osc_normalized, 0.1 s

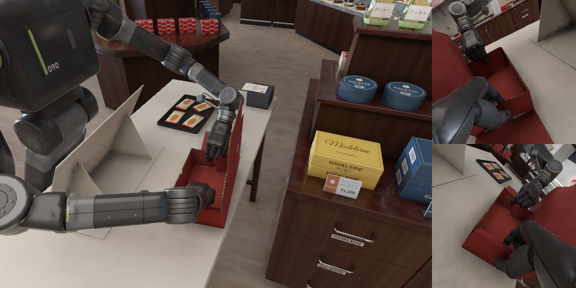R 479 -119 852, 1 12 -99, -7 99 12, 10, tips 15 30 124, 16 65 124, 7 45 60, -10 43 57, -22 42 52. L 441 108 848, -21 -13 -97, -10 99 -11, 0, tips 13 -40 124, 16 -53 126, 6 -45 63, -10 -39 73, -20 -39 65. Base. Camera 667 -560 1470, -22 75 -62, 96 29 1

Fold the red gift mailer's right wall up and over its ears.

[0.000, 0.000, 0.000, 0.000, 0.000, 0.000, 1.00, 0.000, 0.000, 0.000, 0.000, 0.000, 0.000, 0.000, 0.000, 0.000, 0.000, 0.000, 0.000, 0.000, 0.000, 0.000, -0.003, 0.001, 0.001, 0.000, 0.000, 0.000, 1.00, 0.000, 0.000, 0.000, 0.000, 0.000, 0.000, 0.000, 0.000, 0.000, 0.000, 0.000, 0.000, 0.000, 0.000, 0.000, 0.000, 0.000, 0.000]
